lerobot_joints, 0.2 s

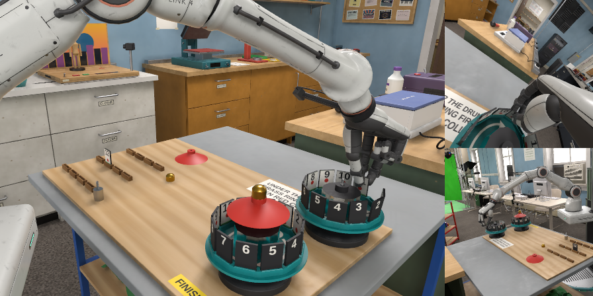R joints -3 49 65 16 32 -44, 881 107 126, 8 1 -100, 93 35 8, 0, tips 20 56 176, 33 77 178, 8 77 178, -14 61 80, -31 59 73. Torso joints 518. Base. Camera 335 -515 465, 29 89 -34, 95 -31 2
{"j1.pos": -3.1, "j2.pos": 49.0, "j3.pos": 65.3, "j4.pos": 15.9, "j5.pos": 31.8, "j6.pos": -43.5, "grip.pos": 0, "thumb_x.pos": 20.5, "thumb_y.pos": 56.0, "thumb_z.pos": 176.5, "index_x.pos": 33.2, "index_y.pos": 76.9, "index_z.pos": 177.8, "middle_x.pos": 8.5, "middle_y.pos": 76.8, "middle_z.pos": 177.9, "ring_x.pos": -14.2, "ring_y.pos": 60.9, "ring_z.pos": 79.9, "little_x.pos": -30.9, "little_y.pos": 59.0, "little_z.pos": 72.6, "t1.pos": 518.1, "forward.pos": 0.0, "left.pos": 0.0, "turn_left.pos": 0.0}

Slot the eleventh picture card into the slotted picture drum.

{"j1.pos": -2.1, "j2.pos": 50.4, "j3.pos": 63.0, "j4.pos": 23.8, "j5.pos": 37.9, "j6.pos": -59.9, "grip.pos": 0, "thumb_x.pos": 20.8, "thumb_y.pos": 65.1, "thumb_z.pos": 173.6, "index_x.pos": 32.5, "index_y.pos": 73.0, "index_z.pos": 176.8, "middle_x.pos": 8.3, "middle_y.pos": 72.7, "middle_z.pos": 175.6, "ring_x.pos": -14.6, "ring_y.pos": 60.6, "ring_z.pos": 79.9, "little_x.pos": -30.3, "little_y.pos": 59.0, "little_z.pos": 72.7, "t1.pos": 518.1, "forward.pos": -0.2, "left.pos": 0.1, "turn_left.pos": 0.0}
